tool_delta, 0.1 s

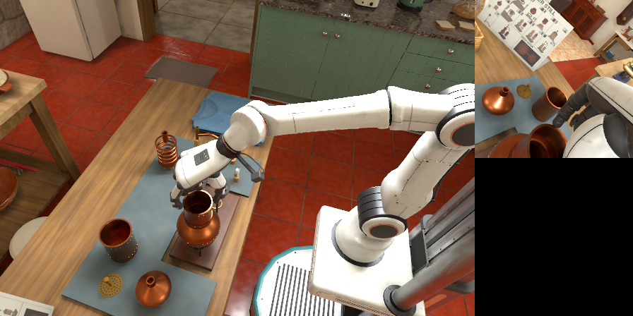R -57 731 471, -1 100 1, -97 -1 -25, 55, tips 22 14 177, 21 117 178, 9 63 89, -14 61 80, -31 60 72. Base. Camera 998, 6 75 66, 100 -7 0

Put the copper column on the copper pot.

R500501486500500500515t499489500i500514500m500497510r500497509l500498506 B500500500
